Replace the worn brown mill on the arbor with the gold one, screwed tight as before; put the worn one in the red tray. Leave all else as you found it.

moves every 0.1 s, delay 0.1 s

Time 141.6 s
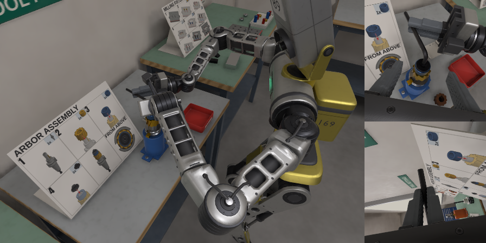C544 R455646435406499466499600500008e544628513 L476641412475564573595500532072e521622309

R499496497500494500500 L499501499500497500500
R499492498500494500500 L499501498500495500500
R499488498501496500500 L500501496500494500500
R500489499503496500500 L500502495500493500500
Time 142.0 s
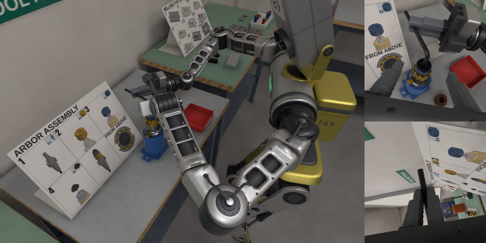C544 R455644434409500459499600500008e544627514 L476641411472564572593500537072e522621308

R501491499508494501500 L499505492500492500500
R502493501512491503500 L498506490500491500508
R503496502514489503500 L499507488500491500500
R504500503515488503500 L500507486500491500500
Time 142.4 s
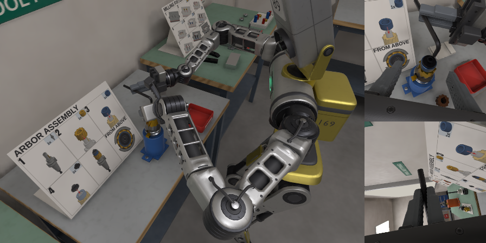C544 R455640434414503450496599513008e546621517 L476643408463564567588500548080e525622305

R504502505515489503500 L499508484500491499500
R505506506515489503500 L499509483500491499500
R505509508515488503500 L500510482500491500500
R505512509515488503500 L500511481500490500500
